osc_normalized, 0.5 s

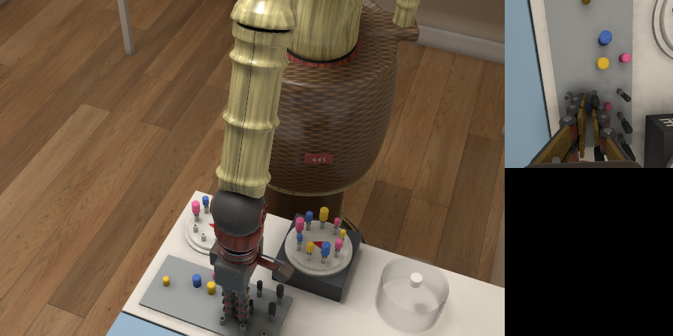R 546 -174 26, 1 0 -100, -91 42 0, 7. Camera 1174 -181 1058, -69 3 -73, 3 100 1

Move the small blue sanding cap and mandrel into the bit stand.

[0.001, 0.003, 0.066, 0.000, 0.000, 0.000, 1.00]
